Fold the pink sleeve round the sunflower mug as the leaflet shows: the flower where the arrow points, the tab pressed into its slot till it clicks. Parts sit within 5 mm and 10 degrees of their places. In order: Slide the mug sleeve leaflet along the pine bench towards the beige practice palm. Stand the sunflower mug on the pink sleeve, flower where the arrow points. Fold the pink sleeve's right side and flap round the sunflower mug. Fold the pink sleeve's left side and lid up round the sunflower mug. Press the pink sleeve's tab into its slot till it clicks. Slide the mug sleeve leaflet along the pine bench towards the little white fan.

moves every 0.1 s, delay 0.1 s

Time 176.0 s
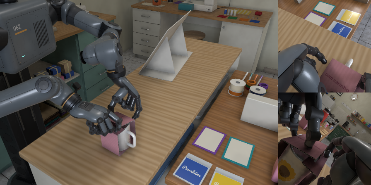C533 R477632389532594487588466467028t517516608i527577609m506544575r487540567e358605370 L488628409470584454419453466043t516494620i527413621m506456575r487460567e469590512

hold
R500501499 Lt501501500
R499501498i500500501 L500501500
L500502499
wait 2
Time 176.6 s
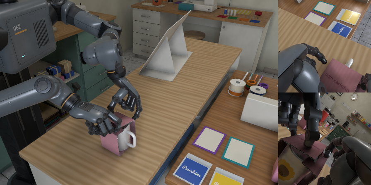C533 R477632389531594487588466467028t517516608i527577609m506544575r487540567e357604369 L488628409470584454419453466044t517495620i527413621m506456575r487460567e469590512

Lt500499500
hold
R500502499 L500500500
R499502499
R499502499 L500501500
L499503500
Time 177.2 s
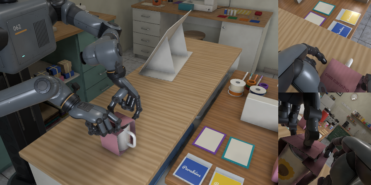C533 R477632389532594487588466467028t517516608i527577609m506544575r487540567e357604369 L488628409470584454419453466043t517494620i527413621m506456575r487460567e469590512

L499504499
hold
hold
L500500500
